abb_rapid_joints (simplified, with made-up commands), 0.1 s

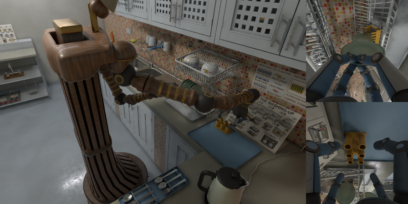R joints 51 76 -91 53 102 -82 -139, 788 -475 119, -2 38 -93, -74 62 26, 121, tips 0 -70 179, 70 0 179, 0 71 179, -70 0 178. L joints 0 14 -61 116 -56 -92 96, 617 -84 234, 93 20 -30, -10 -66 -74, 6, tips 0 12 178, 11 0 178, -1 -13 178, -11 -1 178. Torso joints 406. Base. Camera -268 -1111 980, 44 72 -54, 85 -52 0
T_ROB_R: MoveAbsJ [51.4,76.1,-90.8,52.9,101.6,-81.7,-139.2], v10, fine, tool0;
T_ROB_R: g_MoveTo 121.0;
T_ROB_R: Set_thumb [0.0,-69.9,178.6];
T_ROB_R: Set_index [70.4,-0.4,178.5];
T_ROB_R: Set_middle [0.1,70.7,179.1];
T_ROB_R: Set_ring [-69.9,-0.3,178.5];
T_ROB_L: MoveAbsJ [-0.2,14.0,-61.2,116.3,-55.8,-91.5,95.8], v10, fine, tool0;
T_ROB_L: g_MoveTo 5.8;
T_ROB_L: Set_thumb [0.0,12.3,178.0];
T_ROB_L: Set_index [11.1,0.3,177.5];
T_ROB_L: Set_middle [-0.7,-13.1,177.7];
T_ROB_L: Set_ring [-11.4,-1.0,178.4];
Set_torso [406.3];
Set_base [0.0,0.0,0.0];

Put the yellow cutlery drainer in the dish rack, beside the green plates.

T_ROB_R: MoveAbsJ [51.4,76.1,-90.8,52.9,101.6,-81.7,-139.1], v50, fine, tool0;
T_ROB_R: Set_thumb [0.0,-69.3,178.6];
T_ROB_R: Set_index [70.8,-0.4,178.6];
T_ROB_R: Set_middle [0.1,70.5,178.3];
T_ROB_R: Set_ring [-70.3,-0.3,178.5];
T_ROB_L: MoveAbsJ [-0.2,14.0,-61.2,116.2,-55.9,-91.5,95.8], v50, fine, tool0;
T_ROB_L: g_MoveTo 0.0;
T_ROB_L: Set_thumb [-3.0,-0.7,170.0];
T_ROB_L: Set_index [-6.9,-10.1,165.5];
T_ROB_L: Set_middle [4.2,6.9,165.5];
T_ROB_L: Set_ring [9.6,10.9,164.4];
Set_base [0.6,-0.1,0.0];
